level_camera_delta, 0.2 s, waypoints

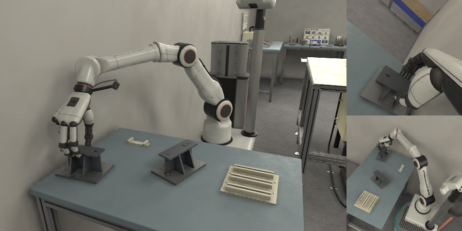R -332 449 841, 0 100 0, -31 0 -95, 48, tips 21 33 177, 33 102 178, 9 102 178, -14 61 79, -31 59 72. Base. Camera 547, -1 37 93, 100 2 0

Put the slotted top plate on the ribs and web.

R500503500500500500485t502528493i499486497m500487496r499500500l501500500 B500500500
